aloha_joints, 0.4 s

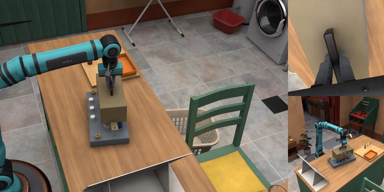R joints 16 2 82 0 95 -80, 652 -172 240, 0 0 -100, -90 44 0, 14. Base. Camera -6 -1228 1312, 47 57 -67, 80 -60 5
[0.283, 0.043, 1.438, 0.000, 1.659, -1.396, 0.13, 0.000, 0.000, 0.000]

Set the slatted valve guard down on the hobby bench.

[0.282, 0.053, 1.370, -0.001, 1.716, -1.395, 0.00, 0.000, 0.000, 0.000]
